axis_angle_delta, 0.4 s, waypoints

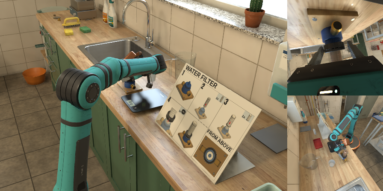R 606 472 64, -26 78 -57, -95 -32 1, 76. Base. Camera -93 -766 771, 47 73 -50, 84 -54 0

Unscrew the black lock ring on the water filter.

position: 0.2 -0.1 0.1; rotation: -0.01 -0.01 -1.00 30.4
